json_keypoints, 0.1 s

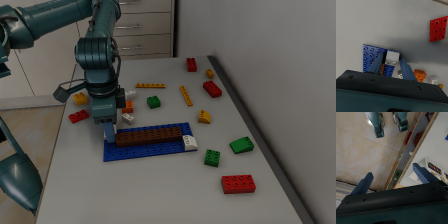R 351 -34 286, 0 0 -100, 0 100 0, 110. L 291 370 33, 0 0 -100, -83 55 0, 47. Base. Camera 691 183 463, -54 52 -66, 68 73 2
{"right": {"points": [350.8, -33.9, 405.6, 350.8, -98.8, 285.6, 350.8, 31.2, 285.7]}, "left": {"points": [290.5, 369.6, 153.1, 262.9, 388.6, 33.1, 319.1, 351.4, 33.2]}, "base": [0.0, 0.0, 0.000]}

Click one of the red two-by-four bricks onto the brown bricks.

{"right": {"points": [350.9, -33.9, 405.4, 350.8, -98.9, 285.4, 350.9, 31.1, 285.5]}, "left": {"points": [290.9, 368.8, 160.1, 263.4, 387.7, 40.0, 319.6, 350.6, 40.2]}, "base": [0.0, -0.1, 0.000]}
